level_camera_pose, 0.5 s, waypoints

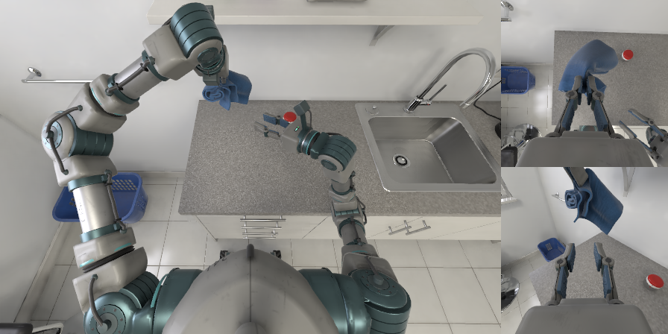R 38 439 398, -75 21 63, 64 -1 77, 33. L -85 356 485, 1 80 60, 100 0 -2, 7. Base. Head 0 60. Camera 1676, 0 87 50, 100 0 0
R509610349425521563564499577033 L479589371501580560600500498007 B500500500 E500500

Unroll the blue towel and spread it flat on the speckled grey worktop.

R509609350425520563564499577033 L478588371501580560600499499004
